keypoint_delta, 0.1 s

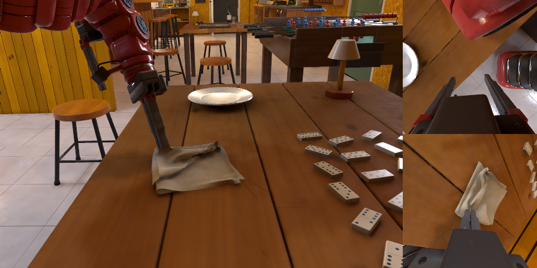R -86 256 579, 29 86 -41, 50 -50 -71, 2. L -210 169 759, 24 97 -11, -66 8 -75, 70. Camera 289, -1 38 92, 100 3 0

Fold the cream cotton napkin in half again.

R516478488492505506489511512 L500500500
